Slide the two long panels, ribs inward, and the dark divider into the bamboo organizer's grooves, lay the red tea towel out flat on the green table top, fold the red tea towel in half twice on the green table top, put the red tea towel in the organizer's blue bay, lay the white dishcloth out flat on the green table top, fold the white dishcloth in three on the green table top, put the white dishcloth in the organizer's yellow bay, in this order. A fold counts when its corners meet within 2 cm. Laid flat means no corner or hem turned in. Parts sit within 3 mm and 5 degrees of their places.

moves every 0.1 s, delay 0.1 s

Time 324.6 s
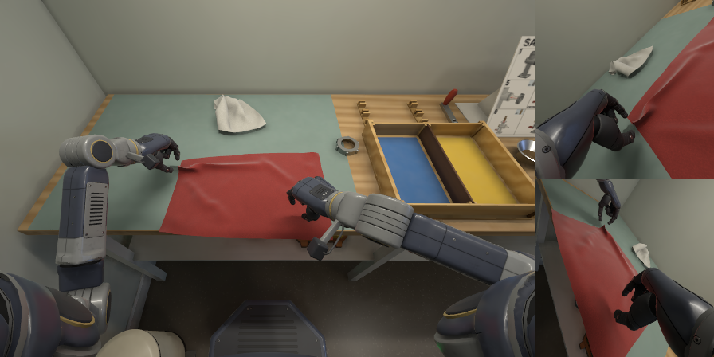C555 R514621313492599515437483576017t515524624i516569625m506543575r490540566l478539559e609591269 L427625353513598514466518408016t515475624i515431625m507457574r490459566l478461559e409618255 E500555

R477494499495492495500 L494499498508514494500i500501500
R476494498495492495500e478487543 L494499498508514494500t500497499i500504499
R476494498496492494500 L493499498508514494500t500500501i500501500
R476494498496492494500 L494499498508514495500t500498500i500502500
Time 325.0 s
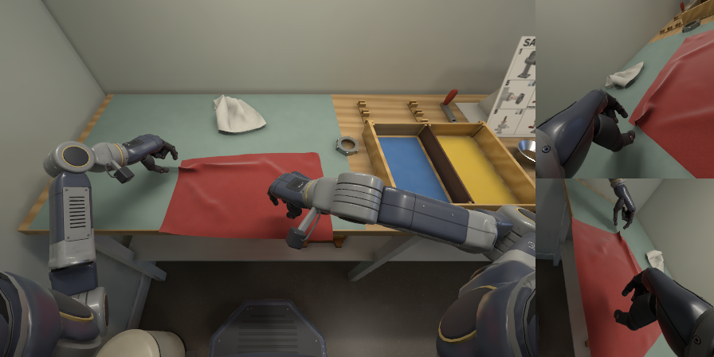C555 R504619312499600507427494568017t515524624i516569625m506543575r490540566l478539559e599586288 L424625352525594522449532420014t515474624i516433625m506457574r490459566l478461559e408618254 E500555

R476494498495491495500 L494499498508514495500t500501501i499499501
R476494498495491495500 L495499499508515495500t500499500
R476494497495492495500 L495499499508514494500i499500500
R476494497495492495500 L495499498508514494500e489491509
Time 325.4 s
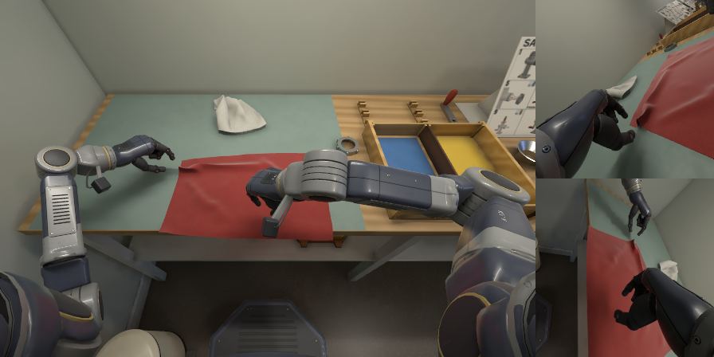C555 R493617312507600499418506558017t515524624i516569625m506543575r490540566l478539559e586581301 L422625353538589526436546438014t515474624i515432626m506457574r490459566l478461559e406616257 E500555

R476494497496492495500 L495499498508514495500
R477494497496492495500 L495499499507514495500i500501500
R479495497495493496500e473487515 L495499499507513495500
R484496498496494497500 L496499499506510496500
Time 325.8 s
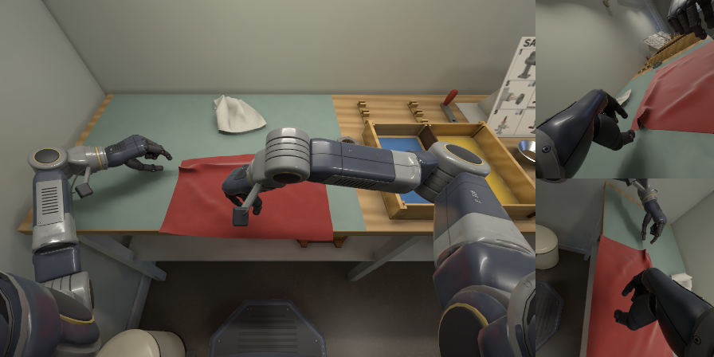C555 R483614310516599494413517546017t515524624i516569625m506543575r490540566l478539559e573575310 L420624352551582526430558458013t515473624i515433626m506457574r490459566l478461559e402611262 E500555

R490497498498496498500 L499499499504506498500
R496498498 L501499498502503499500
hold
hold
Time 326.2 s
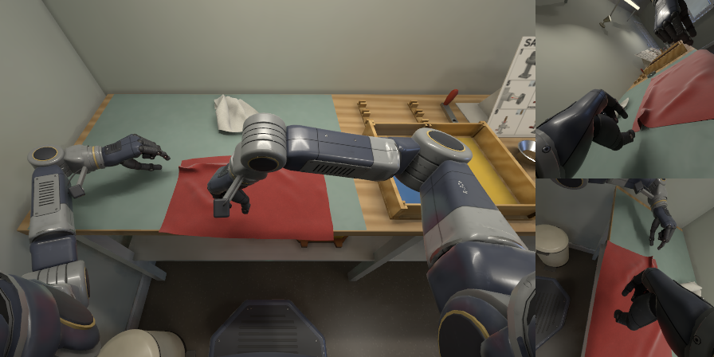C555 R479613310519598491411521542017t515524624i516569625m506543575r490540566l478539559e569574311 L420624352556578527429562467013t515473624i515433626m506457574r490459566l478461559e401610264 E500555

hold
hold
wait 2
R502500499
hold
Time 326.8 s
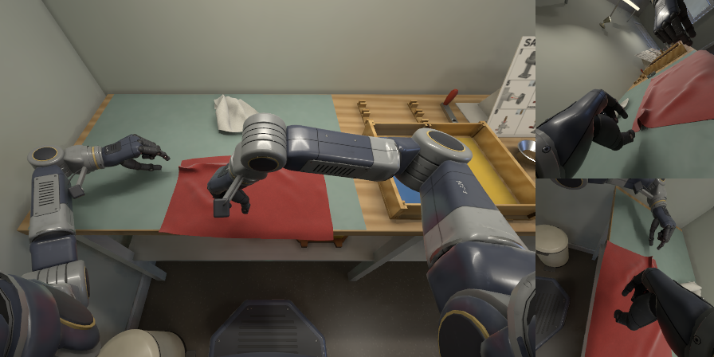C555 R479613310519598491411520542017t515524624i516569625m506543575r490540566l478539559e569574311 L419624352556578526429562467013t515473624i515433626m506457574r490459566l478461559e401610264 E500555

hold
L504501500500501500500t500501500i500500499
L507504502t500503500i500497500
L511508503500502500500
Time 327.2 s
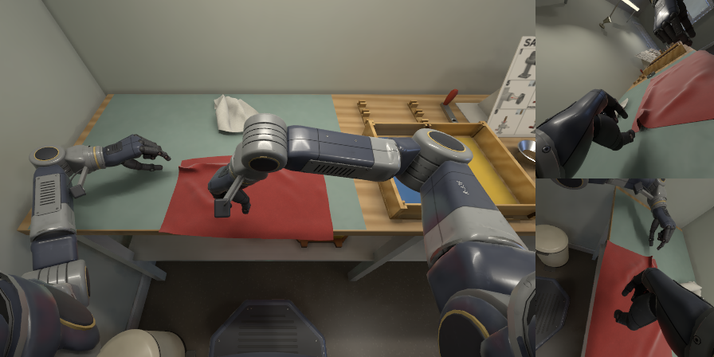C555 R479613310519598491411520542017t515524624i516569625m506543575r490540566l478539559e569574311 L421625353556578526429562468014t515474624i515433625m506457574r490459566l478461559e401610265 E500555

L514510504500503501500t500504500i500496500
L516510505500503501500t500503500i500497500
L515509505500502500500
L513506503
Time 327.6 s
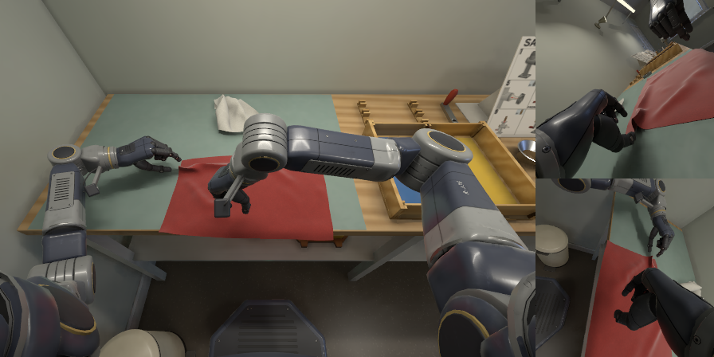C555 R479613310519598491411520542017t515524624i516569625m506543575r490540566l478539559e569574311 L427630355557579523427562471020t515478624i515428625m506457574r490459566l478461559e403610268 E500555

L510503501
L507501500
L504499500
hold
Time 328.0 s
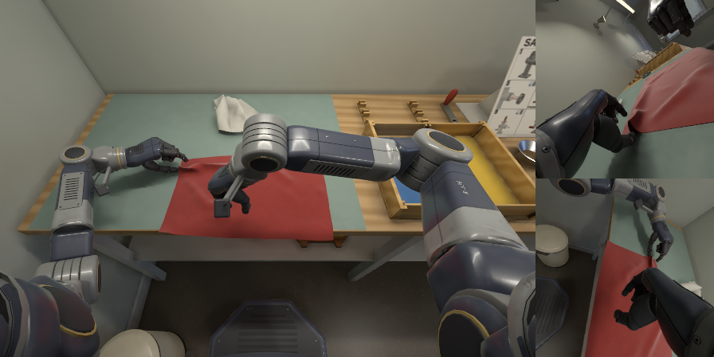C555 R479613310519598491411520542017t515524624i516569625m506543575r490540566l478539559e569574311 L430631356557579523427562471021t515478624i515428625m506457574r490459566l478461559e404611268 E500555

hold
L501499499
hold
hold
hold
L502499499
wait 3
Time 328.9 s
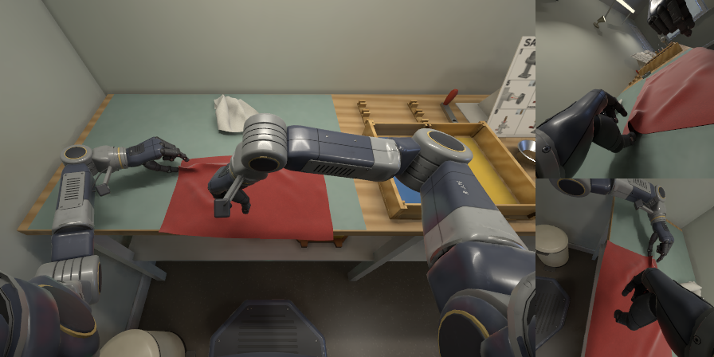C555 R479613310519598491411520542017t515524624i516569625m506543575r490540566l478539559e569574311 L430631356557579523427562471021t515478624i515428625m506457574r490459566l478461559e405611268 E500555

hold
L502498499
L503498499
L504499499
L505500499
L506500498
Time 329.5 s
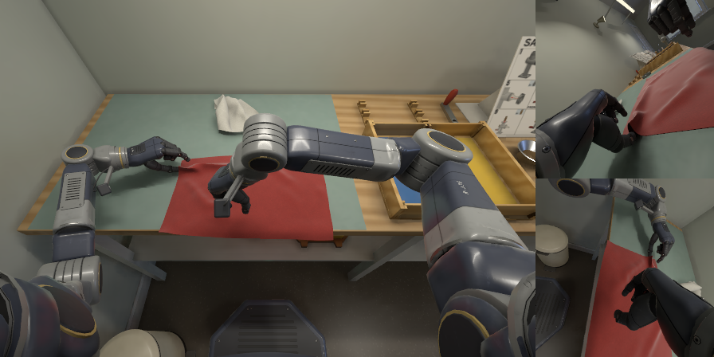C555 R479613310519598491411520542017t515524624i516569625m506543575r490540566l478539559e569574311 L432631356557579523427562470021t515478624i515428625m506457574r490459566l478461559e405612268 E500555

L505499498
L505499499
L505499499
L505499500
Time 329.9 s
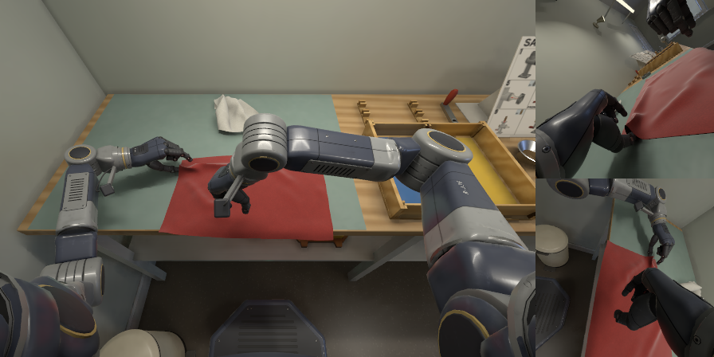C555 R479613310519598491411520542017t515524624i516569625m506543575r490540566l478539559e569574311 L433631356557579523427562471021t515478624i515428625m506457574r490459566l478461559e406613267 E500555

L505499500
L506499501
L506499501
L505499501
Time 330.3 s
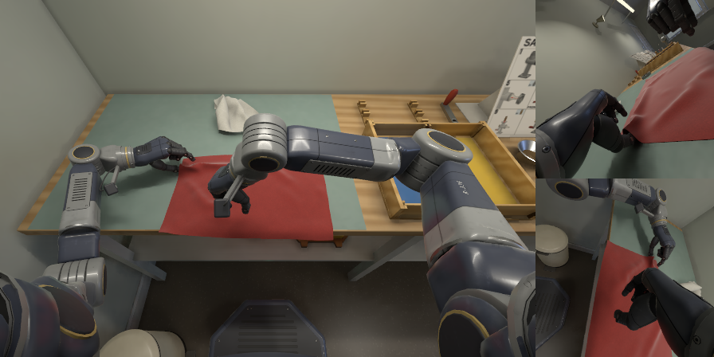C555 R479613310519598491411520542017t515524624i516569625m506543575r490540566l478539559e569574311 L435631357557579523427562470021t515478624i515428625m506457574r490459566l478461559e407613267 E500555

L504499500
hold
L501498499
hold
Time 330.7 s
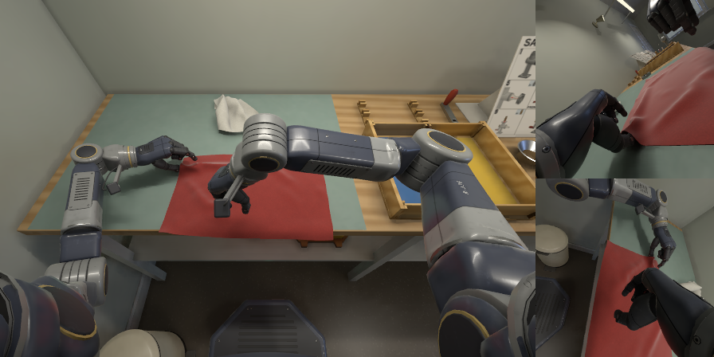C555 R479613310519598491411520542017t515524624i516569625m506543575r490540566l478539559e569574311 L436630357557579523427562470021t515478624i515428625m506457574r490459566l478461559e407613267 E500555

hold
L501499499
hold
L501499500
L501499501e496495503
L501499503
L500500505500499500500
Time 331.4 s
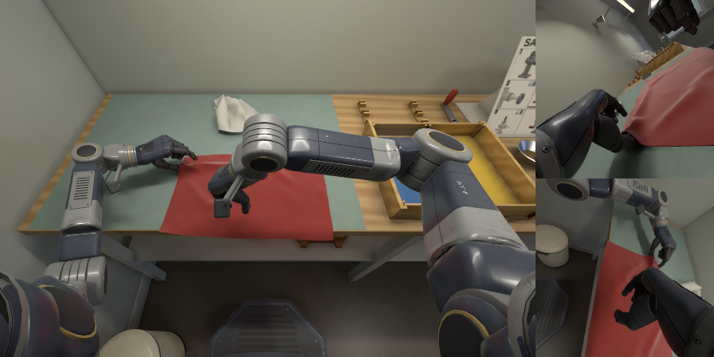C555 R479613310519598491411520542017t515524624i516569625m506543575r490540566l478539559e569574311 L436631358557579523427562471021t515478624i515428625m506457574r490459566l478461559e406612268 E500555

L501500506
L501499507500499500500
L502499507500498500500
L501498506
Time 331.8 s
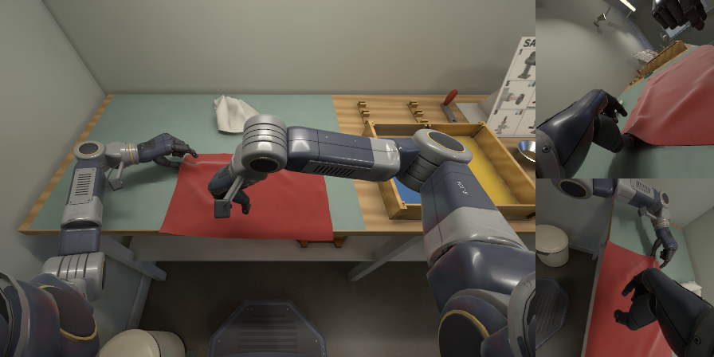C555 R479613310519598491411520542017t515524624i516569625m506543575r490540566l478539559e569574311 L436631361557579524428562469021t515478624i515428625m506457574r490459566l478461559e406611270 E500555

L500499506
L501499506500499501500
L501499506500498501500
L501499506
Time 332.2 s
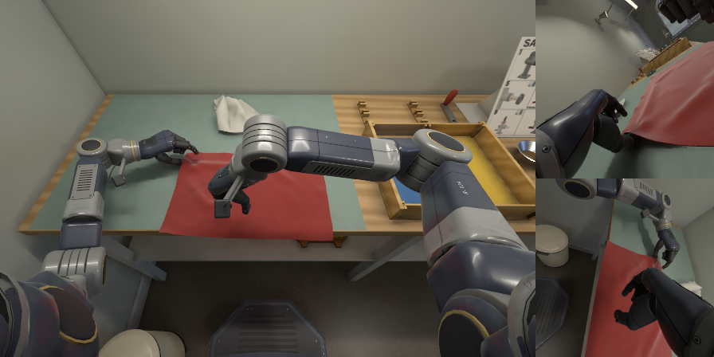C555 R479613310519598491411520542017t515524624i516569625m506543575r490540566l478539559e569574311 L436631364556579525428561468021t515478624i515428625m506457574r490459566l478461559e406610273 E500555

L501499506501499500500
L501499506501499500500
L502499506500498500500
L502499505
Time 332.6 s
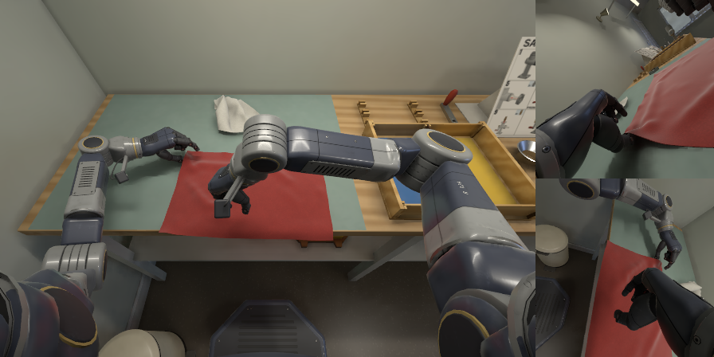C555 R479613310519598491411520542017t515524624i516569625m506543575r490540566l478539559e569574311 L436631368556579526429562466021t515478624i515428625m506457574r490459566l478461559e406609275 E500555

L501499503
L500499502
hold
hold
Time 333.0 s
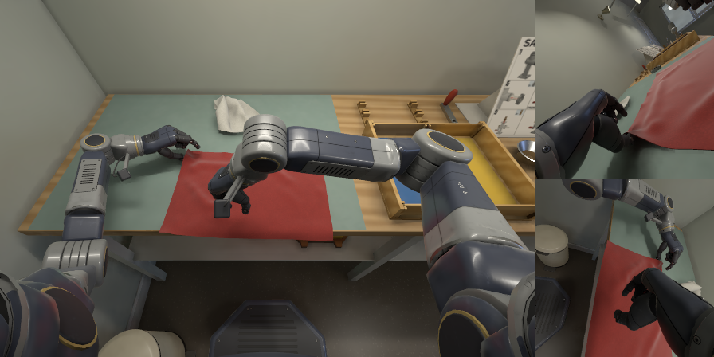C555 R479613310519598491411520542017t515524624i516569625m506543575r490540566l478539559e569574311 L436631369556579527429562466021t515478624i515428625m506457574r490459566l478461559e406608276 E500555

hold
L501499500
L501499501
L501498502
L501498503
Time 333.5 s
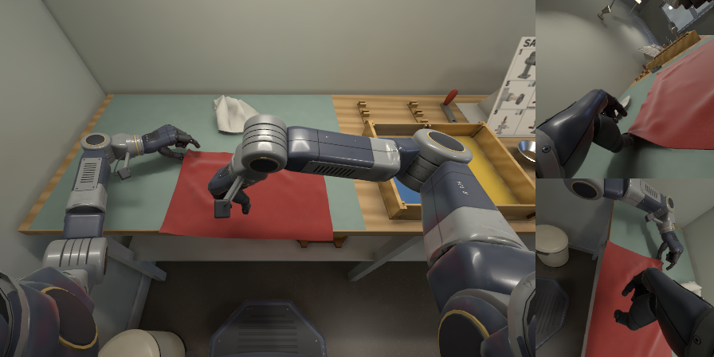C555 R479613310519598491411520542017t515524624i516569625m506543575r490540566l478539559e569574311 L436631370556579527429562466021t515478624i515428625m506457574r490459566l478461559e406608277 E500555

L501499504
L501499503
L501499502
L501499501
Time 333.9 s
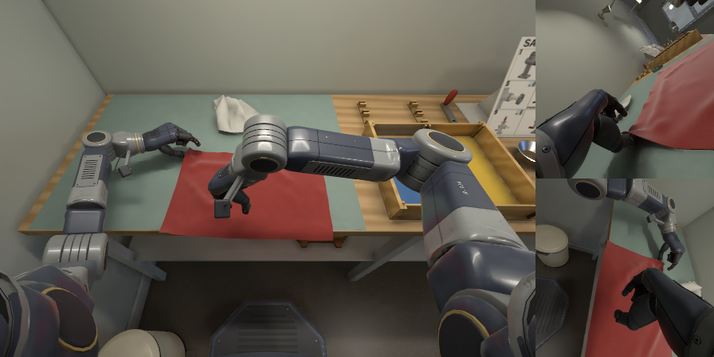C555 R479613310519598491411520542017t515524624i516569625m506543575r490540566l478539559e569574311 L436631372556579527429562466021t515478624i515428625m506457574r490459566l478461559e406606278 E500555

L501499500
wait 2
L500499498t500497500i500502500
L499500497t501490498i501509498m500500499r500500499l500500499
L499501497t500494500i500505500m500500501r500501501l500500501
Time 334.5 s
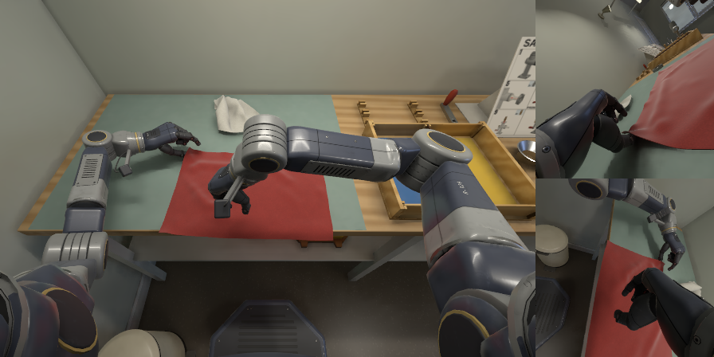C555 R479613310519598491411520542017t515524624i516569625m506543575r490540566l478539559e569574311 L436631372555579527429562466019t515477624i515429625m506457574r490459566l478461559e406606278 E500555

L499501497i499504500m500500501
L498501498t499499501i499502501r500500501
L498501498t500497500i500504500
L498500498t500496500i500505500
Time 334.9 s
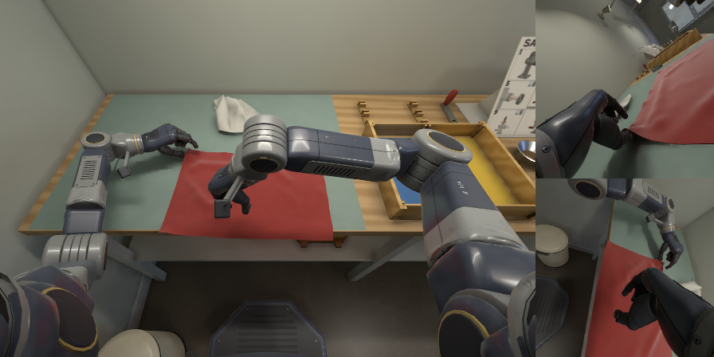C555 R479613310519598491411520542017t515524624i516569625m506543575r490540566l478539559e569574311 L435632371555579527429562466010t515471624i515435626m506457574r490460566l478461560e406606278 E500555

L498500497t500496500i500505500
L498500497t500496500i500505500
L499501497t500496500i501505500
Lt500496500i501506500
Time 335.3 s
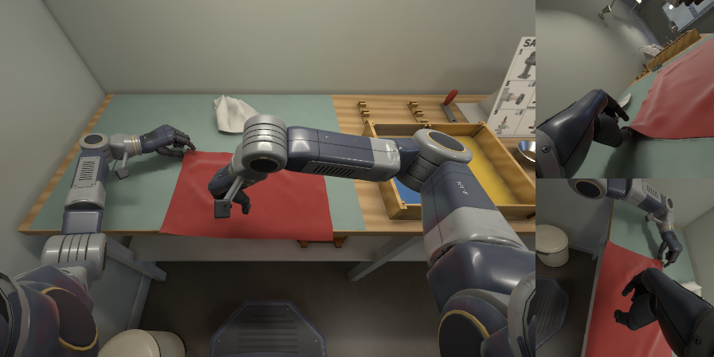C555 R479613310519598491411520542017t515524624i516569625m506543575r490540566l478539559e569574311 L433632370556579527429562466002t515466624i516441626m506457574r490460566l478461560e406606278 E500555

Lt500496500i501505500
Lt500496500i501506500
Lt500496500i501505499
Lt500495500i501506499
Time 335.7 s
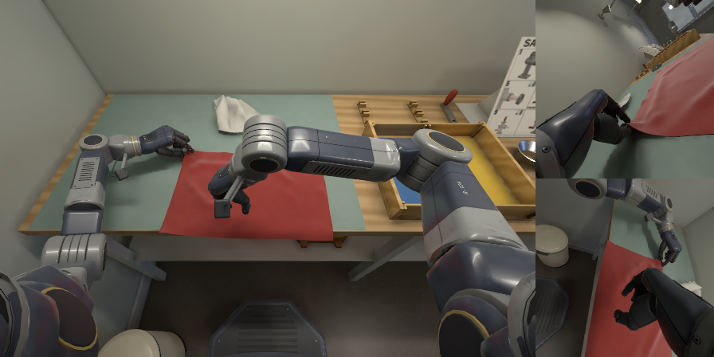C555 R479613310519598491411520542017t515524624i516569625m506543575r490540566l478539559e569574311 L433632370556579527429562466000t515462625i517447626m506457574r490460566l478461560e406606278 E500555

Lt500494500
Lt500493499
Lt501490497i501509497m500500499l501500499e494496500
Lt502478491i503521491m500500497r500500497l501500497e487492498
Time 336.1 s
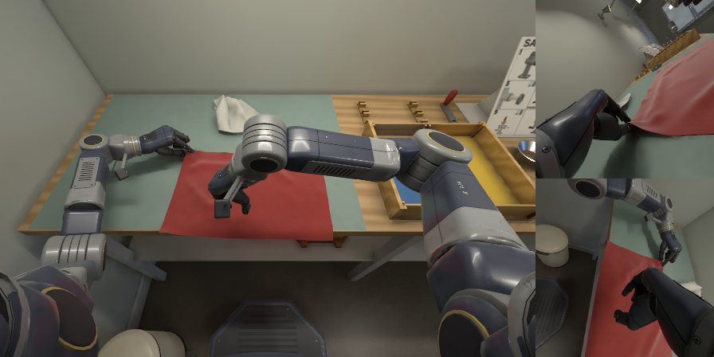C555 R479613310519598491411520542017t515524624i516569625m506543575r490540566l478539559e569574311 L433632370556579527429562466000t515461626i517446626m506457574r490460566l478461560e405606277 E500555

Lt504468484i506532483e485489498
Lt504466482i507534481m500500497r500500497l500500497e485488498
Lm500500497r500500497l500500497e485487499
Li507532482m501500497r500500497e486486500
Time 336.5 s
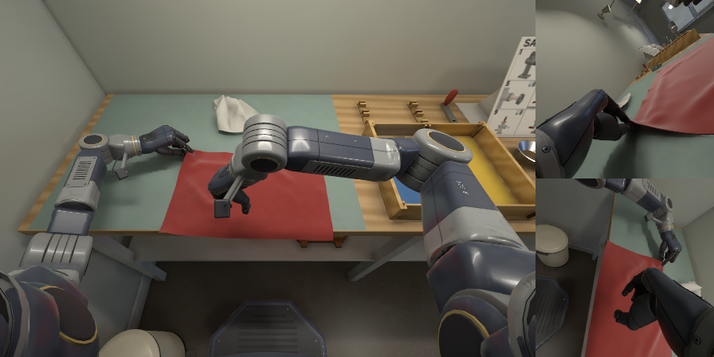C555 R479613310519598491411520542017t515524624i516569625m506543575r490540566l478539559e569574311 L433632370555579526429561466000t515458625i517449625m506457571r490460563l479461557e398601276 E500555

Lm501500497r500500497l501499498e487485501
Lm500500497r500499497l501499498e488484502
Lm500500497l500499498e489483503
Lm500500497r500499497l500500498e489483504
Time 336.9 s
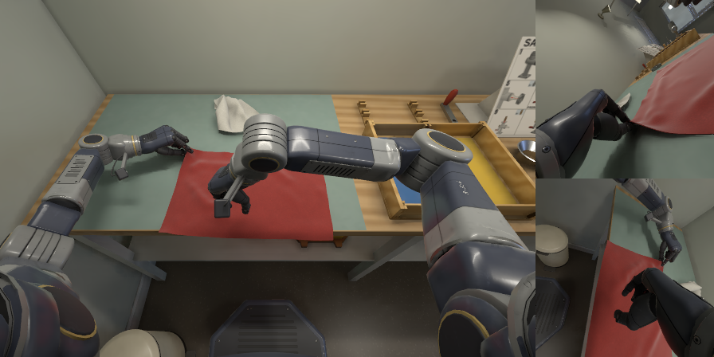C555 R479613310519598491411520542017t515524624i516569625m506543575r490540566l478539559e569574311 L433632370555579526429561466000t515458624i517449625m506457567r490459559l479460553e392594276 E500555

Lm500500497l500499498e490483504
Lm500499498r500499498e492482505
Lm500499498l500499499e494483506
Lm500499499r500499499
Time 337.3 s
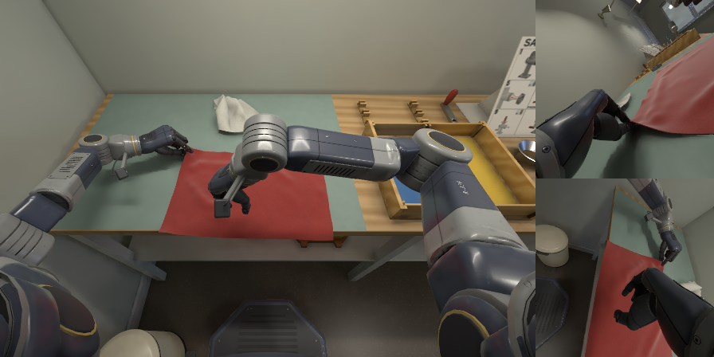C555 R479613310519598491411520542017t515524624i516569625m506543575r490540566l478539559e569574311 L433632370555579527429561466000t515458624i517449625m507456564r490458557l479459551e388586278 E500555

Lm500499499r499499499
L501499499
hold
hold
R495500498500499499500
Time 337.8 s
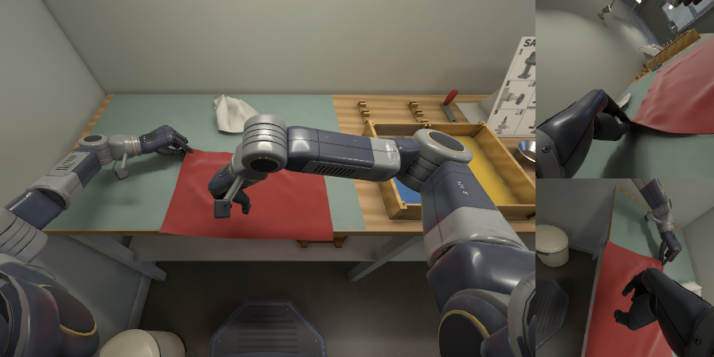C555 R479613310519598491411520542017t515524624i516569625m506543575r490540566l478539559e569574311 L433632370556579527429562466000t515458624i517449625m506455562r489457556l478458551e388586278 E500555

R488501497499498498500
R477504495499497497500
R469506494499495495500i499501500
R465508493499494494500
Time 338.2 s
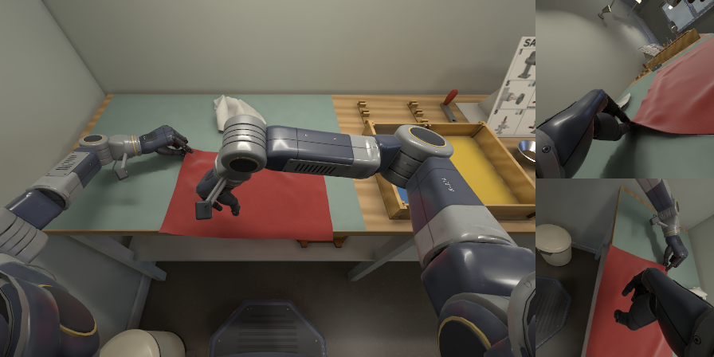C555 R469615309524597491411526537017t515524624i515569625m506543575r490540566l478539559e557572314 L433632370555579527429562466000t515458624i517449625m506455562r489457556l478458551e388586278 E500555

R463508492498495495500t500499500e455493503
R462507492498495495500
R461507492499494495500i500501500
R461507492499494495500
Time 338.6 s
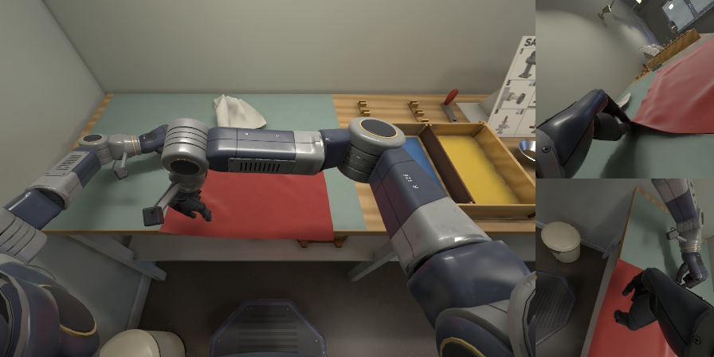C555 R450619305535593491411536527018t515523624i515570625m507543575r490540566l478539559e536569313 L433632370555579527429562466000t515458624i517449625m506455562r489457556l478458551e388586278 E500555

R460507492499495495500
R460507493499495495500e452492483
R462507494499494495500t500499500i500501500
R467507494499495496500
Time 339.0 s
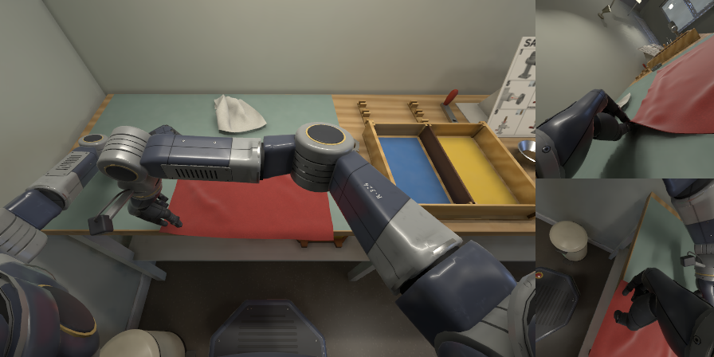C555 R433622303544589492413545518019t515523624i515571625m507543575r490540566l478539559e514567306 L434632370556579527429562466000t515458624i517449625m506455562r489457556l478458551e388586278 E500555

R474508494499496497500
R485510496
R495512498
R500514500
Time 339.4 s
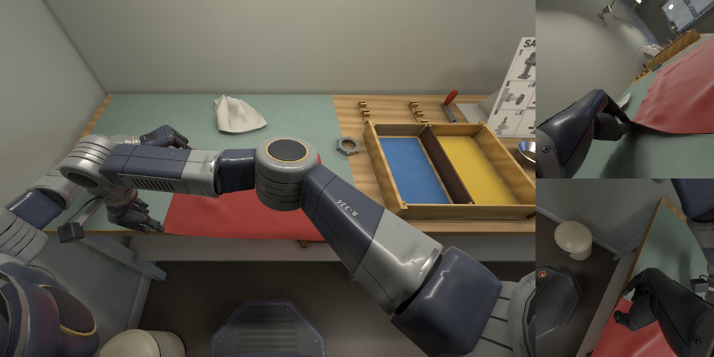C555 R427627302546588492413547516020t515522624i515571625m507543575r490540566l478539559e504568299 L434632370556579527429562466000t515458624i517449625m506455562r489457556l478458551e388586278 E500555

R502514499
R502514499500500500500
R501512500
R501509499
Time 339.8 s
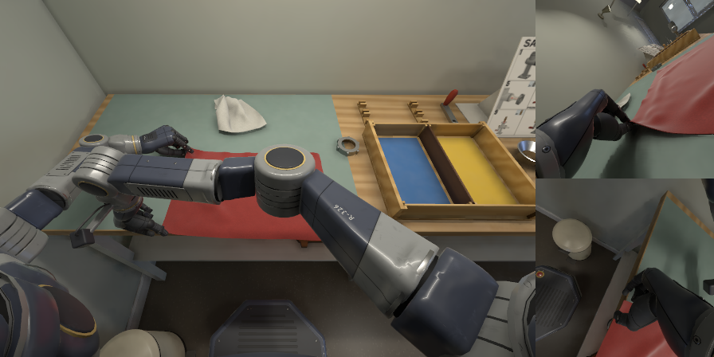C555 R427633302546588492413547516020t515522624i515571625m507543575r490540566l478539559e504571298 L434632370555579527429562466000t515458624i517449625m506455562r489457556l478458551e388586278 E500555

R501505498
R502502499
hold
hold
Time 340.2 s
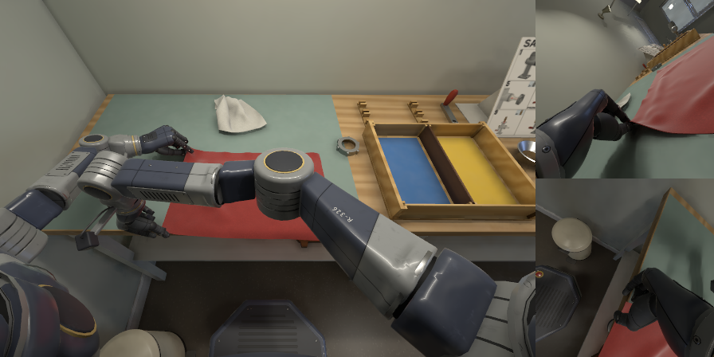C555 R427634302546588492413547516020t515522624i515571625m506543575r490540566l478539559e504572298 L434632370556579527429562466000t515458624i517449625m506455562r489457556l478458551e388586278 E500555

hold
hold
hold
R501498499
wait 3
R502499499
R504499499
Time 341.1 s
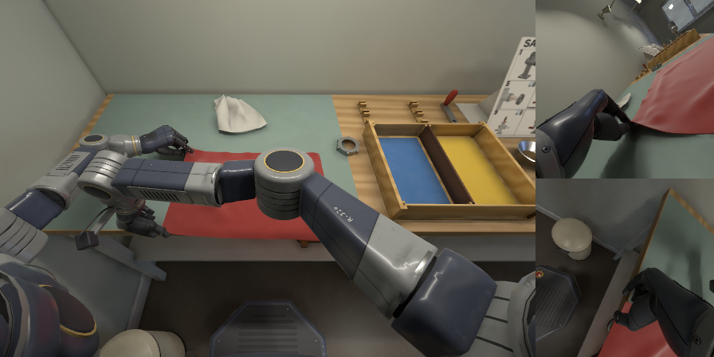C555 R427634302546588492413547516020t515522624i515571625m507543575r490540566l478539559e504571298 L434632370556579527429562466000t515458624i517449625m506455562r489457556l478458551e388586278 E500555

R507500499
R509500499e506499505
R509500500
R509499499
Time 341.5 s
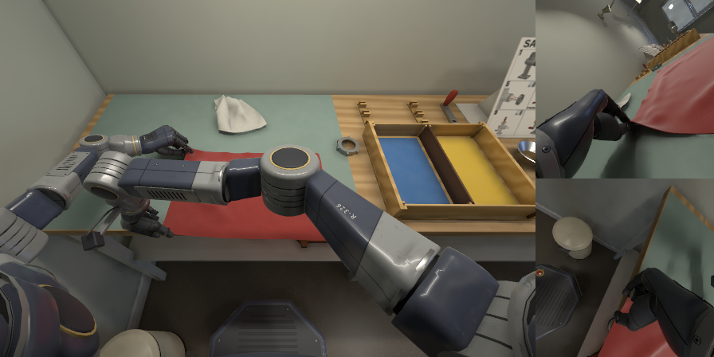C555 R431635302546588492413547516020t515522624i515571625m507543575r490540566l478539559e507572300 L434633370556579527429562466000t515458624i517449625m506455562r489457556l478458551e388586278 E500555

R510500499
R509499500
R507498500
R505497500
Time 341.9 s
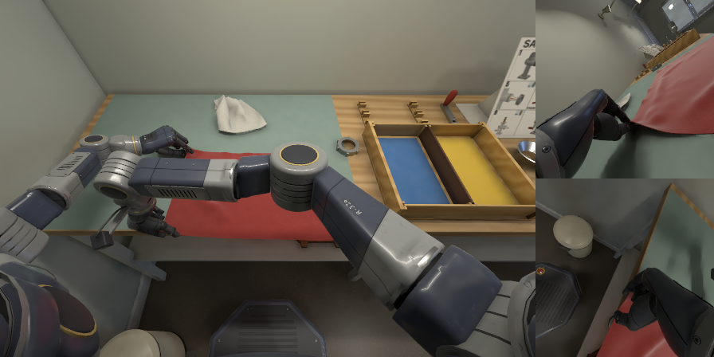C555 R434634302546588492413547516020t515522624i515571625m507543575r490540566l478539559e511572302 L434633370556579527429562466000t515458624i517449625m506455562r489457556l478458551e388586278 E500555

R504496501
R503494502
R502494502
R502495503
